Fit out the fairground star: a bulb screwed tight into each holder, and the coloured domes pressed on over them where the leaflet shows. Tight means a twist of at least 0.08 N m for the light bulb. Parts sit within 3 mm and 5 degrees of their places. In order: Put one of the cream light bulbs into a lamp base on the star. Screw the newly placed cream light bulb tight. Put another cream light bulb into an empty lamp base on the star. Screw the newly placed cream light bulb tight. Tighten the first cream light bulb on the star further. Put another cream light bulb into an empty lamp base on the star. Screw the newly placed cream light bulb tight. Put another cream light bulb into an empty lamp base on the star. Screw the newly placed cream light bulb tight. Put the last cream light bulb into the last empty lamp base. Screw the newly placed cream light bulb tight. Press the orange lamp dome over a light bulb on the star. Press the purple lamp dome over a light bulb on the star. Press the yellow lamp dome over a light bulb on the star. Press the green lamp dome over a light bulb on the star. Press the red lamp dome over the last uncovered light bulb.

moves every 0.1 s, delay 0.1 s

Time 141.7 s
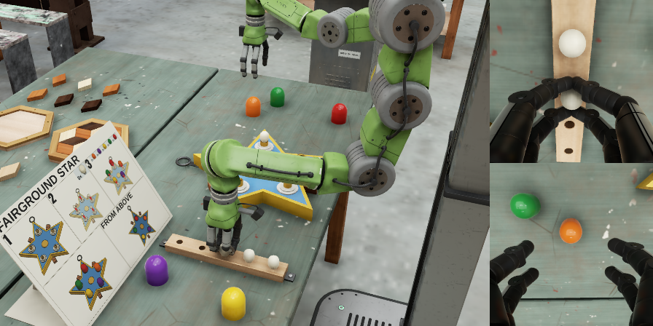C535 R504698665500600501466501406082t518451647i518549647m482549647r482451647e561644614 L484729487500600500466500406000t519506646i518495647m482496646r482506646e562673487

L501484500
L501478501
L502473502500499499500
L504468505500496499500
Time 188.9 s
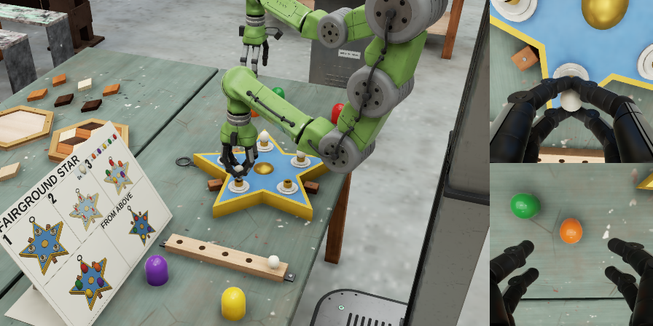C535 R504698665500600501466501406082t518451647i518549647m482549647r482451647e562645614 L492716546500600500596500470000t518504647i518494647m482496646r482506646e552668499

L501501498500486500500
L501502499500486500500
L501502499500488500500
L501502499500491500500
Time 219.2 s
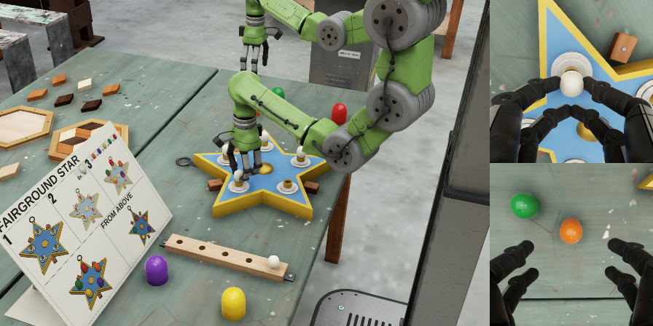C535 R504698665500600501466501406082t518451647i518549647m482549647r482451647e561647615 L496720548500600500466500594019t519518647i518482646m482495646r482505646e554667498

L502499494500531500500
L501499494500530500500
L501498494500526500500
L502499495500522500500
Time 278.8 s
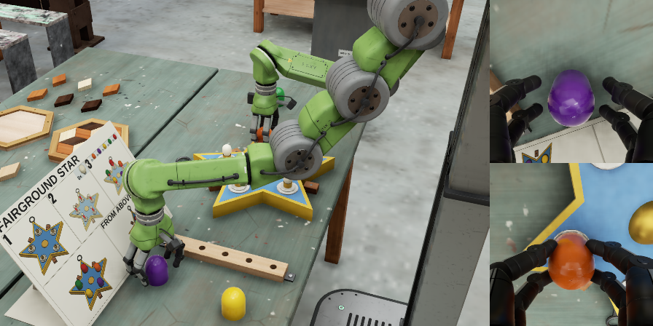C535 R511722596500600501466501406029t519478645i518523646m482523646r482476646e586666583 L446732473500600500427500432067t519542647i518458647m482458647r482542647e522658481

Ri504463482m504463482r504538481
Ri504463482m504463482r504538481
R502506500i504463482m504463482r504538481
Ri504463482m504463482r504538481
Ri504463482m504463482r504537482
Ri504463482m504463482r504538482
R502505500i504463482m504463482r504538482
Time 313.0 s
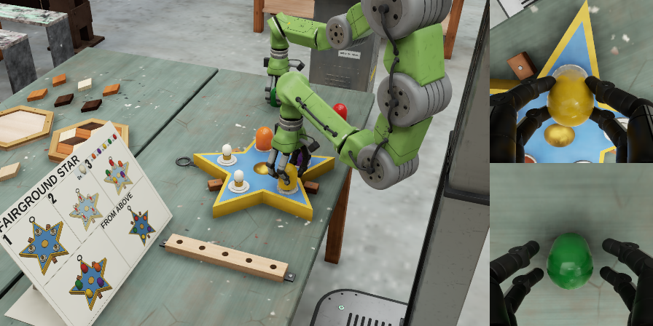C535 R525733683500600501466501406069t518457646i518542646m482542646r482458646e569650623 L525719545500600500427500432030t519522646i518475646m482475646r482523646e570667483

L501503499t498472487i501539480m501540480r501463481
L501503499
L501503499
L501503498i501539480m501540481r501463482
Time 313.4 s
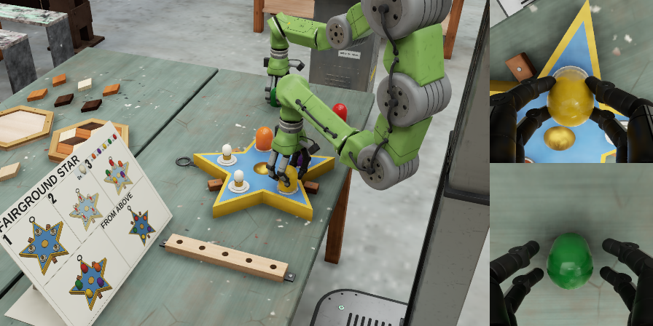C535 R525733683500600501466501406069t518457646i518542646m482542646r482458646e569650623 L525720545500600500427500432030t519522646i518475646m482475646r482523646e570667483

L501503498t499472487i501539480m501540481r501463482
L501503499i501539480m501540480r501463481
L501504498i501539480m501540480r501463481
L500505498i501539480m501540480r501463481
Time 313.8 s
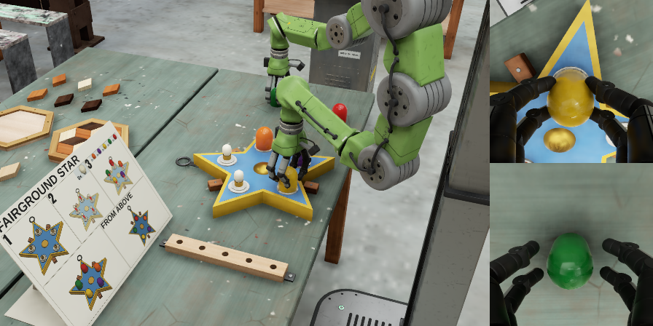C535 R525733683500600501466501406069t518457646i518542646m482542646r482458646e569650623 L525721545500600500427500432030t519522646i518476646m482476646r482523646e570667483

Li501539480m501540480r501463481
L501506498i501539480m501540480r501463481
Li501539480m501540480r501463481
Li501539481m501539481r501463482
Li501539481m501539481r501463482
Li501539481m501539481r501463482
Li501539481m502539481r501463482
L501504498i502539481m502539481r502463482
L501502498i502539481m502539481r502463482
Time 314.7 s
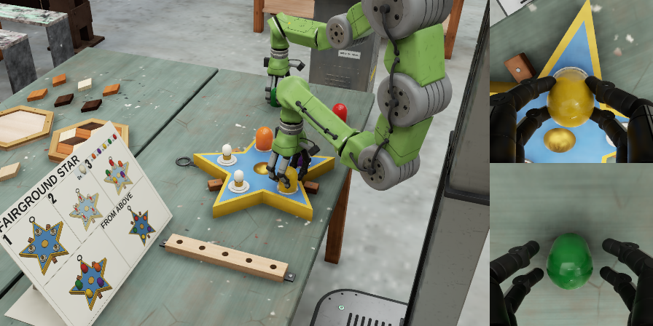C535 R525733683500600501466501406069t518457646i518542646m482542646r482458646e569649623 L525721545500600500427500432030t520522646i518476646m482476646r482523646e570667483

L500500498i502539480m502539480r502463481
L500499498i502539480m502540480r502463481
L500498499i502539480m502540480r502463481
L500497499i502539480m502540480r502463481
Li502539480m502540481r502463481
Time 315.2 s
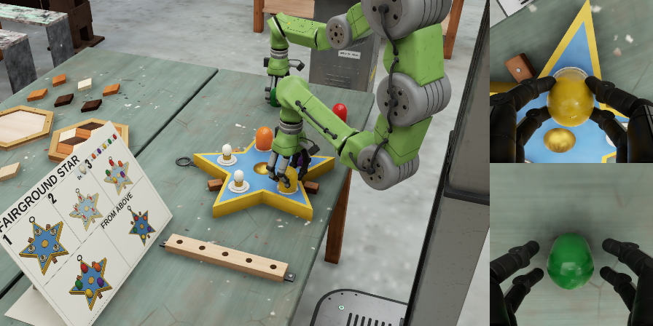C535 R525733683500600501466501406069t518457646i518542646m482542646r482458646e569650623 L525721545500600500427500432030t520522646i518475646m482475646r482523646e570667483

Li502539480m502540481r502463481
Li502539480m502540480r502463481
Li502539480m502540480r502463481
Lt499479491i501531486m502531487r501471487
Lt499493498i501511497m501511497r501490497
Lt500501500i500499500m500500501r500501500
Lt500501500m500499500r500501500
Lt500502500i500499500m500499500r500501500
Lt500502500i500499500m500499499r500502500
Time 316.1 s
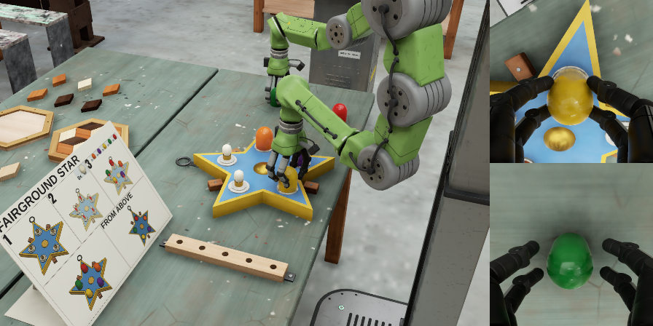C535 R525733683500600501466501406069t518457646i518542646m482542646r482458646e569650623 L525720545500600500427500432036t520524647i518472646m482472647r482525646e570667483

Lt500506500i500496500m500496499r500505500
Lt499513500i500489500m500489499r500512500
L501500498t499516500i500482500m500484500r500516501
Li500487500m500488500r500513500
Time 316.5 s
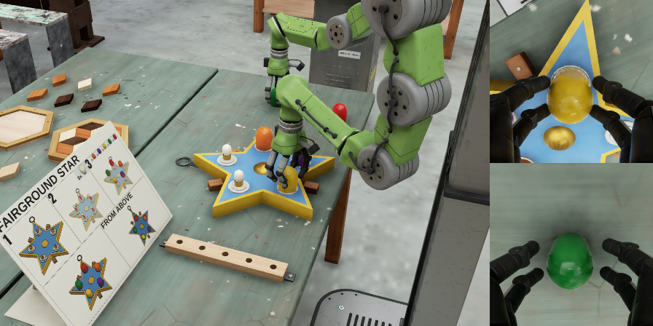C535 R525733683500600501466501406069t518457646i518542646m482542646r482458646e569650623 L525720545500600500427500432056t519536647i518463647m482464647r482535647e570667483

Li500494500m500494500
hold
Li500501500
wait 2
L501496499
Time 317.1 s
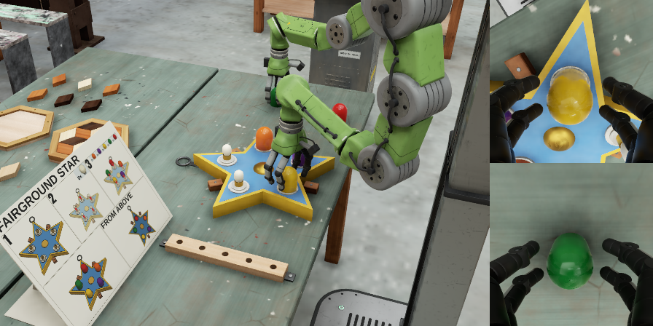C535 R525733683500600501466501406069t518457646i518542646m482542646r482458646e569650623 L525720545500600500427500432069t519542647i518457647m482458647r482542646e570667483

L501491499
L500482499
L500474498
L499467495500502500500
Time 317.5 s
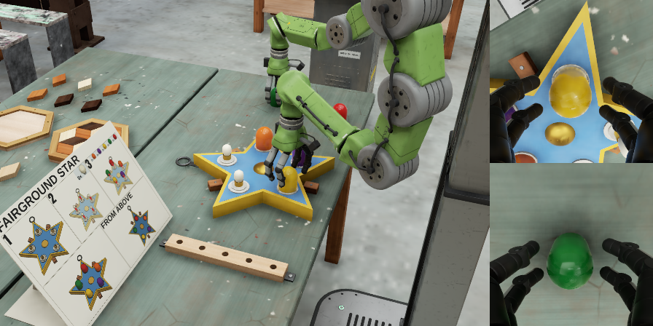C535 R525733683500600501466501406069t518457646i518542646m482542646r482458646e569650623 L525715545500600500427500432069t519542647i518457647m482458647r482543646e570666484

L497464491500505500500
L491468482500509500500
L485476472499512500500e505483498
Re499499501 L481485465499514499500
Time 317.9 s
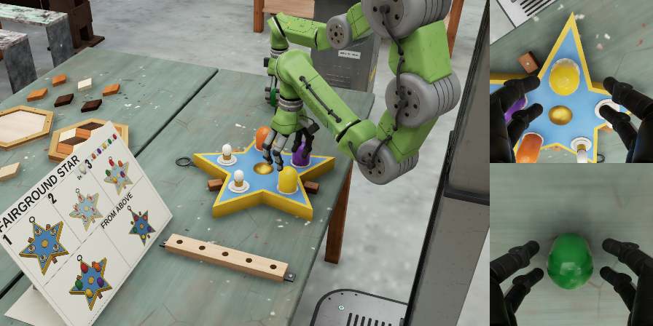C535 R525733683500600501466501406069t518457646i518542646m482542646r482458646e569649623 L522700540500600501420500440069t519542647i518457647m482458647r482543646e571661483

L479492462499515500500
L479497461499515500500
L478498461499515500500
L478500461499515501500
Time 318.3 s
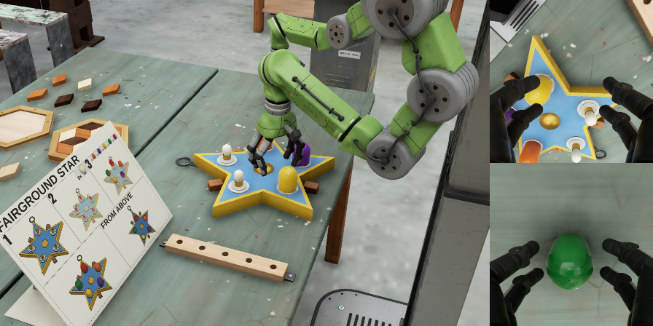C535 R525733683500600501466501406069t518457646i518542646m482542646r482458646e569649623 L513697524501600500409501459069t519542647i518457647m482458647r482543646e574658483

L478500461499515501500e502492504
Re499500500 L479501461499514501500
L479501461500514501500
L479501461499515500500
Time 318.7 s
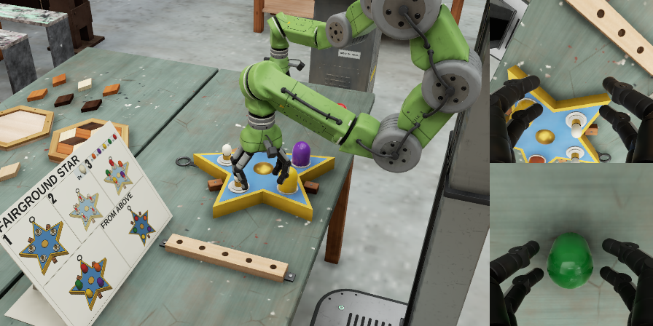C535 R525733683500600501466501406069t518457646i518542646m482542646r482458646e569650623 L503697507501600500402501480069t519542647i518457647m482458647r482543646e573656485

L478499462499515500500
L478500461499515501500
L478500461499515501500
L479499461499514501500
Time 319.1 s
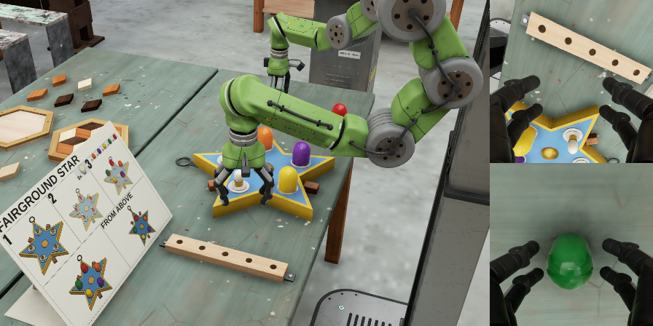C535 R525733683500600501466501406069t518457646i518542646m482542646r482458646e569650623 L493697491501600500400501502069t519542647i518457647m482458647r482543646e566654487

L479499462499513501500
L482500466499510501500
L486500473499506501500
L490500482499503500500
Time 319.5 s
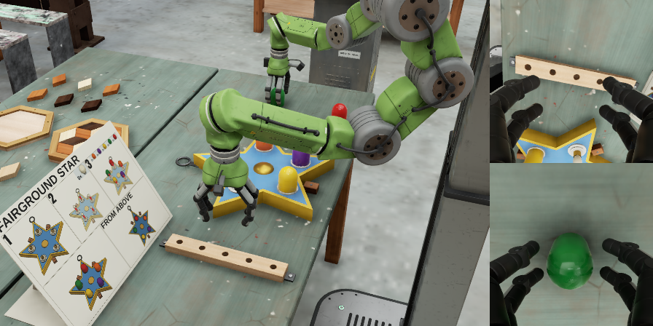C535 R525733683500600501466501406069t518457646i518542646m482542646r482458646e569650623 L485697476501600500402500519069t519542647i518457647m482458647r482543646e558652486

L494500489
L498499494500501501500
L500499498500500501500
hold
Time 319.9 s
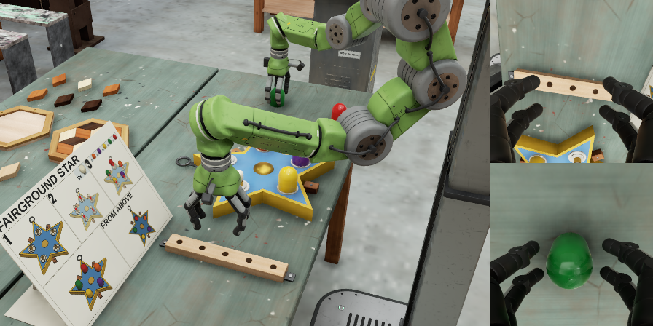C535 R525733683500600501466501406069t518457646i518542646m482542646r482458646e569650623 L483697472500600500402500521069t519542647i518457647m482458647r482543646e556652485

hold
Rt500503500i500497500m500497500r500503500 L501500499
Rt500505500i500495500m500495500r500505500
Rr500505500
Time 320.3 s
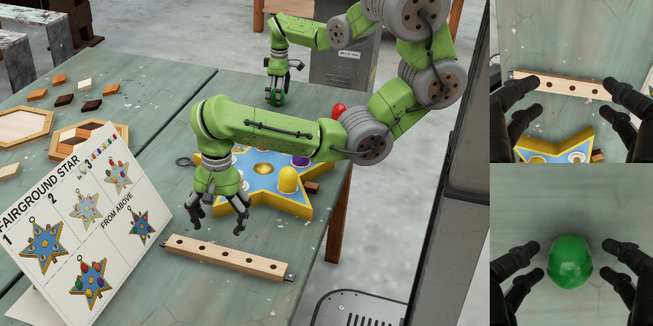C535 R525733683500600501466501406065t518460646i518540646m482540646r482460646e569650623 L483697472500600500402500521069t519542647i518457647m482458647r482543646e556652485

Rt500505500i500495500m500495500r500505500
Rt500505500i500495500m500495500r500505500
Ri500495500m500495500r500505500
Rt500504500i500495500m500495500r500505500
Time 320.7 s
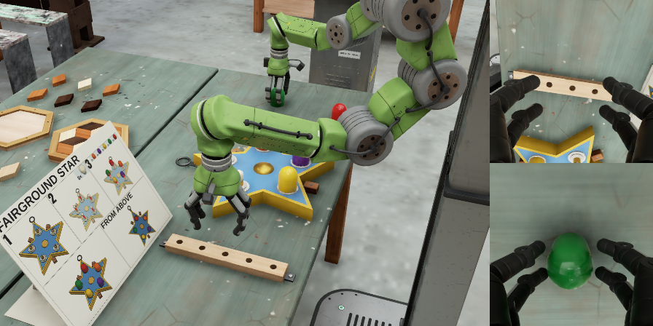C535 R525733683500600501466501406054t518465646i518535646m482535646r482465646e569650623 L483697472500600500402500521069t519542647i518457647m482458647r482543646e556652485

Rt500504500i500495500m500495500r500505500
Rt500504500i500495500m500495500r500505500
Rt500504500i500495500m500495500r500505500
Rt500504500i500495500m500495500r500505500
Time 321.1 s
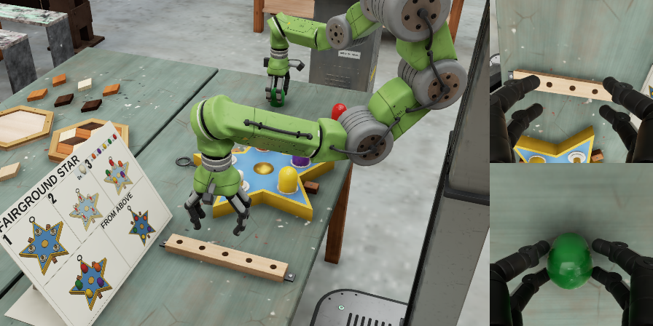C535 R525733683500600501466501406044t518470646i518529646m482529646r482471647e569650623 L483697472500600500402500521069t519542647i518457647m482458647r482543646e556652485

Rt500504500i500495500m500495500r500505500
Rt500504500i500495500m500495500r500505500
Rt500504501i500501500m500495500r500501500
Rt500500501i500499500m500499500r500502500
Rt500510497i500483495m500484495r500517495
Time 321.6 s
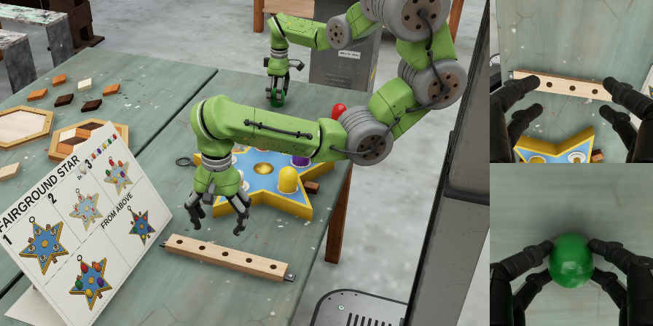C535 R525733683500600501466501406037t518474647i518527647m482526647r482473647e569650623 L483697472500600500402500521069t519542647i518457647m482458647r482543646e556652485

Rt500520492i500468487m500469487r500532487
Rt500528487i500460480m500460480r500541479
Rt500526488m500462481
Ri500462481r500539480
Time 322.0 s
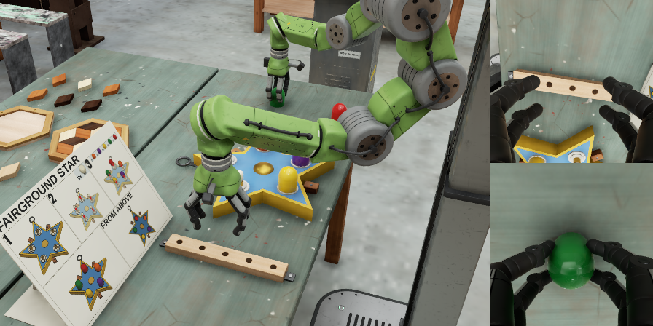C535 R525733683500600501466501406032t519476646i518524646m482524646r482476646e569650623 L483697472500600500402500521069t519542647i518457647m482458647r482543646e556652485

hold
Rr500538481
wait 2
R501498499
R501496499
R501494499
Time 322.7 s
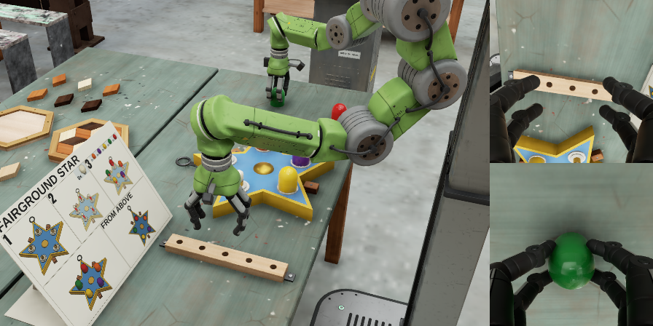C535 R525732683500600501466501406032t519477645i518524646m482524646r482476646e569650623 L483697472500600500402500521069t519542647i518457647m482458647r482543646e556652485

R500492498
R500490499
R501488499
R501485499
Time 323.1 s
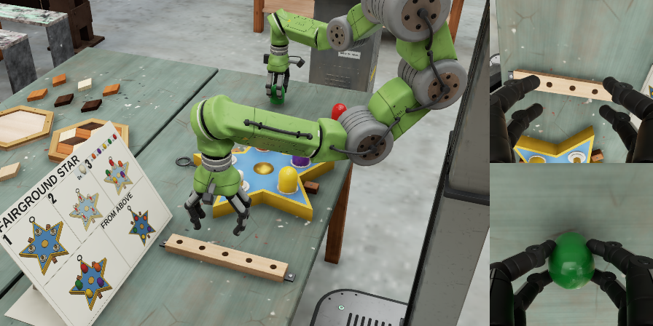C535 R525728683500600501466501406032t519477645i518524646m482524646r482476646e570651622 L483697472500600500402500521069t519542647i518457647m482458647r482543646e556652485

R501482500
R501480499
R500478498
R500476497
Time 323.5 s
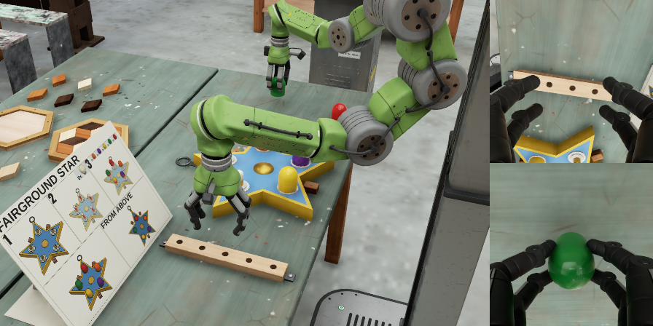C535 R525720683500600501466501406031t519477645i518524646m482524646r482476646e571651621 L483697472500600500402500521069t519542647i518457647m482458647r482543646e556652485

R500473496
R499472492
R498471488
R497472482
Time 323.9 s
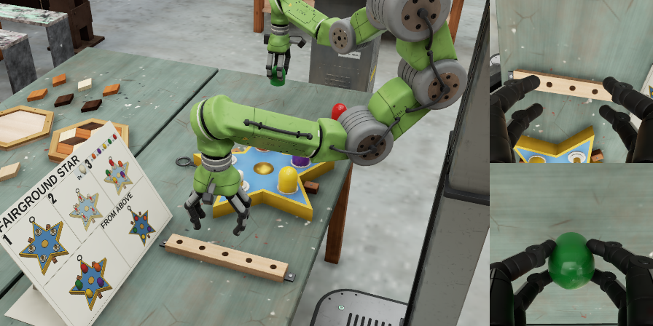C535 R524708680500600501466501406031t519477645i518524646m482524646r482476646e571651618 L483697472500600500402500521069t519542647i518457647m482458647r482543646e556652485

R495475476
R493480469
R492485464
R491491462
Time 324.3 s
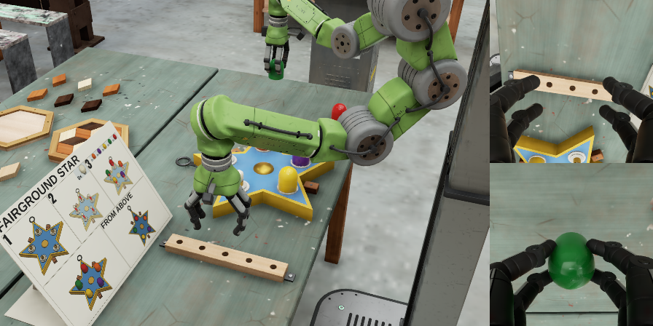C535 R521698665500600502466501406031t519477645i518524646m482524646r482476646e572653611 L483697472500600500402500521069t519542647i518457647m482458647r482543646e556652485

R491496461
R491499461
R491499460
R492500460
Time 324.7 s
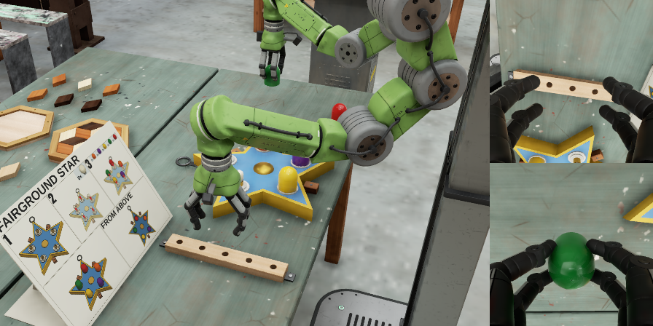C535 R517698650500600501466501406031t519477645i518524646m482524646r482476646e574656602 L483697472500600500402500521069t519542647i518457647m482458647r482543646e556652485

R492500461
R492500461
R492500461
R492500461
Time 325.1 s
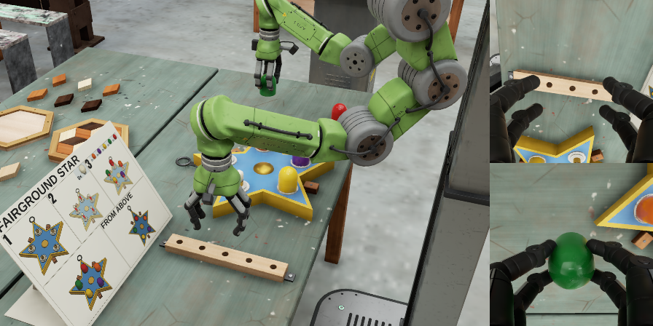C535 R513698631500600501466501406031t519477645i518524646m482524646r482476646e576658595 L483697472500600500402500521069t519542647i518457647m482458647r482543646e556652485

R491499461
R491499462
R492500462t499524490i501462481m501462481r501538482
R492500462i501462481m501462481r501538482
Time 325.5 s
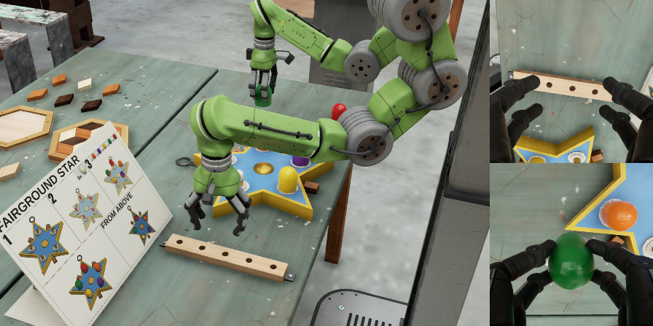C535 R509698616500600502466502406031t519477645i518524646m482523646r482476646e577659589 L482697472500600500402500521069t519542647i518457647m482458647r482543646e556652485

R491499462i501462481m501462481r501538481
R491499462i501462481m501462481r501538481
R491499462i501462481m501462481r501538482
R492499462i501462481m501462481r501538482
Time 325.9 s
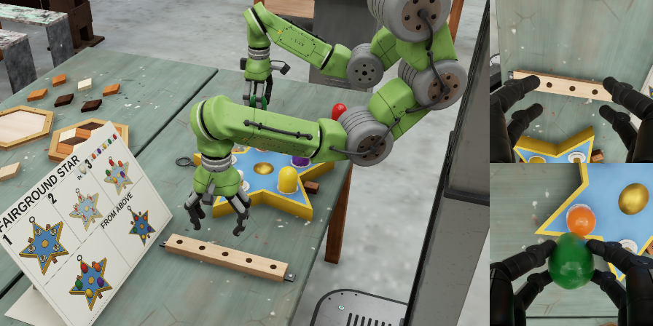C535 R505698599500600502466502406031t519477645i518524646m482523646r482476646e576660585 L482697472500600500402500521069t519542647i518457647m482458647r482543646e556652485

R492499462i501462481m501462481r501538482
R492499461i502462481m502462481r502538482
R492499462i502462481m502462481r502538482
R492499462i502462481m502462481r502538482
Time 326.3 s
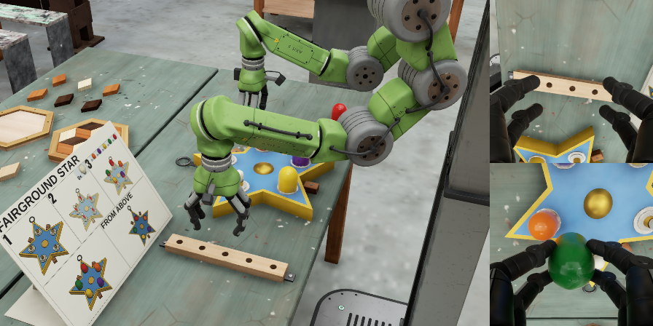C535 R500698580500600502466502406031t519477645i518524646m482523646r482476646e573660580 L482697472500600500402500521069t519542647i518457647m482458647r482543646e556652485

R492499461i502462481m502462481r502538482
R492500462i502462481m502462481r502538482
R492500463i502462481m502462481r502538482
R492500464i502462481m502462481r502538482
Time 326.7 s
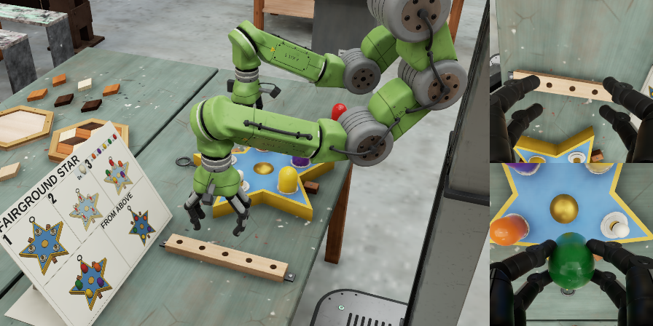C535 R496698563501600501466502406031t519477645i518524646m482523646r482476646e569659575 L482697472500600500402500521069t519542647i518457647m482458647r482543646e556652485

R493502465i502462481m502462481r502538482
R494504468i502462481m502462481r502538482
R495507472i502462481m502462481r502538482
R496513479i502462481m502462481r502538482
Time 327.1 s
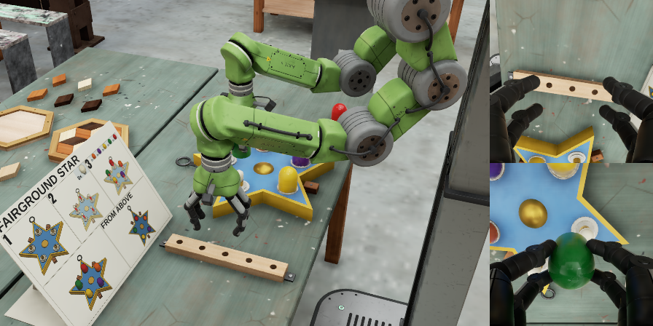C535 R493701549501600502466502406031t519477645i518524646m482523646r482476646e564658570 L482697472500600500402500521069t519542647i518457647m482458647r482543646e556652485

R498518487i502462481m502462481r502538482
R500521494i502462481m502462481r502538482
R501521499i502462481m502462481r502538482
R501519501i502462481m502462481r502538482
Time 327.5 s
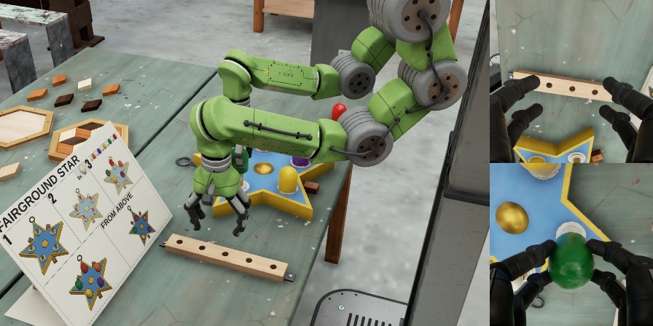C535 R492710546501600501466501406031t519477645i518524646m482523646r482476646e564659569 L482697472500600500402500521069t519542647i518457647m482458647r482543646e556652485

R501517501i502462481m502462481r502538482
R502515501i502462481m502462481r502538482
R502512501i502462481m502462481r502538482
R502509501i502462481m502462481r502538482
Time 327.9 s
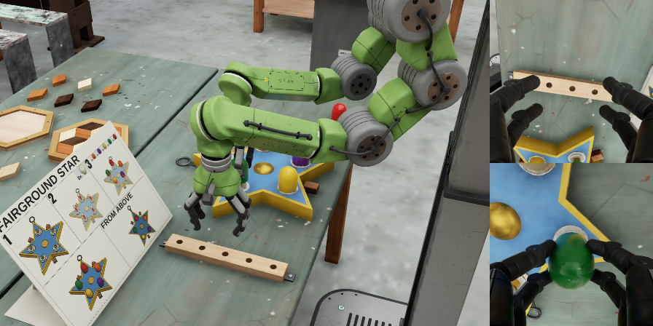C535 R492717546500600501466501406031t519477645i518524646m482523646r482476646e565660569 L482697472500600500402500521069t519542647i518457647m482458647r482543646e556652485

R501507501i502462481m502462481r502538482
R501505501i502462481m502462481r502538482
R501502501i502462481m502462481r502538482
R501500501i502462481m502462481r503538482
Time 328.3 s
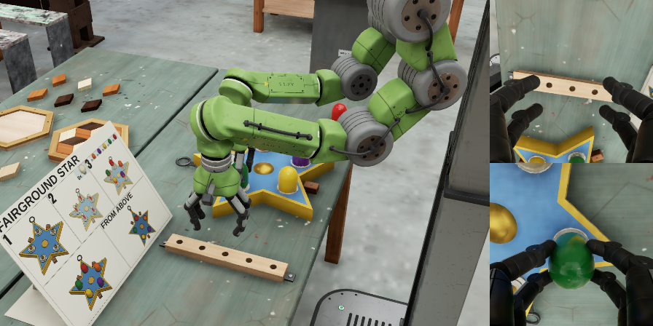C535 R492719546500600501466501406031t519477645i518524646m482523646r482476646e566660569 L482697472500600500402500521069t519542647i518457647m482458647r482543646e556652485

Ri503462481m503462481r503538482
Ri503462481m503462481r503538482
Ri503462481m503462481r503538482
Ri503462481m503462481r503538482
Ri503462481m503462481r503538482
R502500502i503462481m503462481r503538482
Ri503462481m503462481r503538482
Ri503462481m503462481r503538482
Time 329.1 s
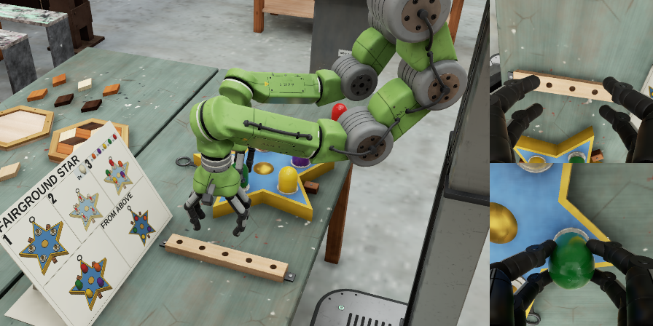C535 R493719547500600501466501406031t519477645i518524646m482523646r482476646e566660569 L482697472500600500402500521069t519542647i518457647m482458647r482543646e556652485

Ri503462481m503462481r503538482
Ri503462481m503462481r503538482
Ri503462481m503462481r503538482
Ri503462481m503462481r503538482
R501501500t498524490i503462481m503462481r503538482
R500502500i503462481m503462481r503538482
R501502500i503462481m503462481r503538482
R501503500i503462481m503462481r503537482
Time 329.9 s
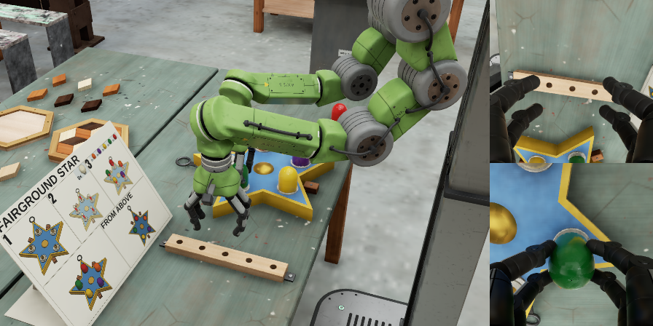C535 R492720546500600501466501406031t519477645i518524646m482524646r482476646e566660569 L482697472500600500402500521069t519542647i518457647m482458647r482543646e556652485

R501503500i503462481m503462481r503537482
R501502501i503462481m503462481r503537482
R501502501i503462481m503462481r503537482
R501503501i503462481m503462481r503537482
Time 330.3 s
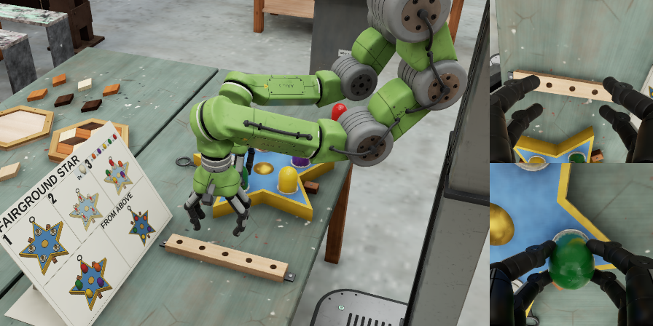C535 R492722546500600501466501406031t518477645i518524646m482524646r482476646e566660569 L482697472500600500402500521069t519542647i518457647m482458647r482543646e556652485

R501503500i503462481m503462481r503537482
R501504501i503462482m503462481r503538482
R501505501i503463482m503463481r503538482
Ri503463482m503463481r503538482
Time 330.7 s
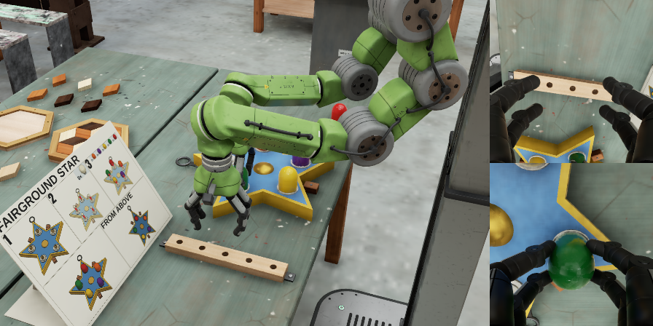C535 R492722546500600501466501406031t518477645i518524646m482523646r482476646e566660569 L483697472500600500402500521069t519542647i518457647m482458647r482543646e556652485

R501506500i503463482m503463481r503537482
Ri503463482m503463481r503537482
R501506501t499525489i503463482m503463481r503538482
Ri503463482m503463481r503538482
Ri503463482m503463481r503538482
Ri503463482m503463481r504538482
R501505501i504463482m503463481r504538482
R501503501i504463482m504463481r504538482
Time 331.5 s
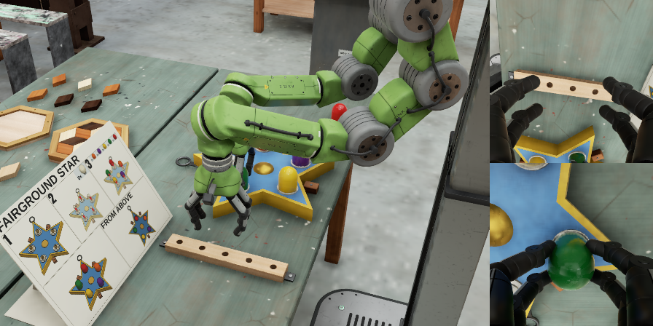C535 R492722546500600501466501406031t519477645i518523645m482523645r482476646e565660569 L483697472500600500402500521069t519542647i518457647m482458647r482543646e556652485

R501501501i504463482m504463481r504538482
R501500501i504463482m504463481r504538482
R501498500i504463482m504463481r504538482
Ri504463482m504463481r504538482
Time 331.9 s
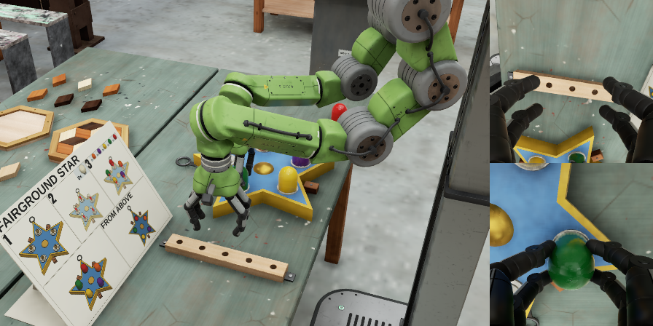C535 R492722546500600501466501406031t519477645i518523645m482523645r482476646e566660569 L482697472500600500402500521069t519542647i518457647m482458647r482543646e556652485

R501497501i504463482m504463481r504538482
Ri504463482m504463481r504538482
Ri504463482m504463481r504538482
Ri504463482m504463481r504538482
Ri504463482m504463481r504538482
Rt499513496i502480493m502480493r502521493
Rt500499500i500499500m500499500r500501500
